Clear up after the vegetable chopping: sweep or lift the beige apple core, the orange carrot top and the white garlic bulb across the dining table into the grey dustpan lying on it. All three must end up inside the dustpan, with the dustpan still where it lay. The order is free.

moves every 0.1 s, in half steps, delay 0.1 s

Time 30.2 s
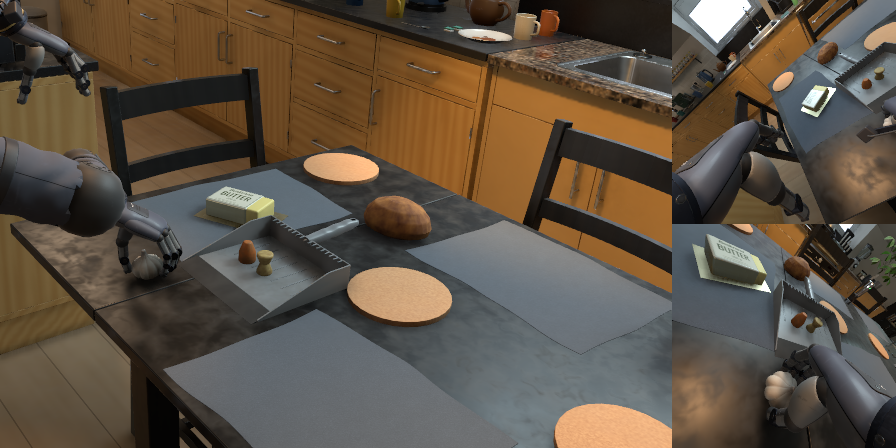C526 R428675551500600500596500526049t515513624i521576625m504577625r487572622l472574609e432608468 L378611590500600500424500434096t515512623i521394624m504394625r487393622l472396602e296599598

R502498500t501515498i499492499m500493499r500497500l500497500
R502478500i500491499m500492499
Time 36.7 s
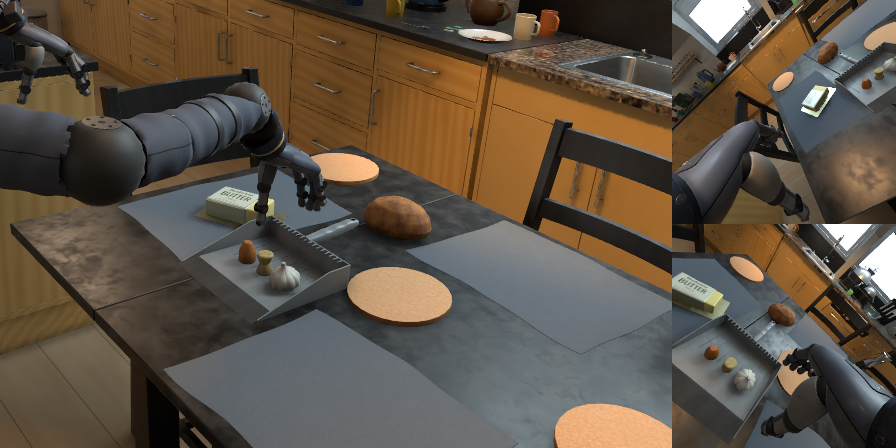C526 R489634532500600500566500575086t515496624i521597626m504597626r487597622l473594607e447583437 L378611590500600500424500434096t515512623i521394624m504394625r487393622l472396602e296599598

done
